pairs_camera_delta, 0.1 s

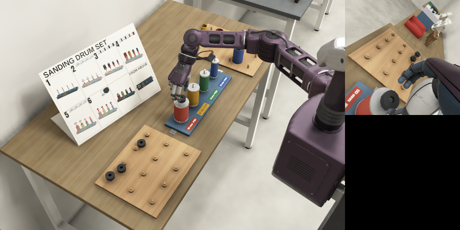R 33 -79 1358, 0 67 74, -52 64 -57, 43, tips 13 13 104, 20 69 105, 5 69 106, -8 34 55, -18 33 50. Base. Camera 1107, 0 -67 -74

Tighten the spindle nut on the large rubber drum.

position x=+0 y=+0 z=+1 grip=-2 thumb thumb_x=+0 thumb_y=+0 thumb_z=+0 index index_x=+0 index_y=-3 index_z=+0 middle middle_x=+0 middle_y=-3 middle_z=+0 ring ring_x=+0 ring_y=+0 ring_z=+0 little little_x=+0 little_y=-1 little_z=+0 | base forward=+0 left=+0 turn_left=+0.0
